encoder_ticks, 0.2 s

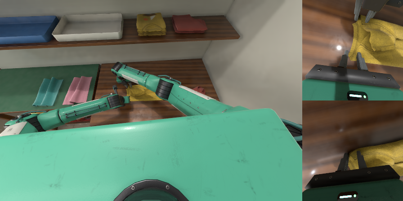R joints 54 -17 -68 37 38 -85 56, 627 129 775, 2 -14 -99, -7 -99 14, 26. L joints 39 44 -82 113 17 -62 79, 500 150 778, 50 -15 -85, -7 -99 13, 25. Torso joints 716. Base. Camera 116 -4 1486, 44 -5 -89, -11 -99 0
2664,1855,1276,2466,2480,1077,2681,26,2494,2550,1111,3332,2239,1339,2947,25,716,0,0,2048

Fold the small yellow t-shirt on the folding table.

2660,1864,1275,2479,2479,1073,2684,21,2492,2546,1112,3328,2240,1345,2948,21,716,0,0,2048
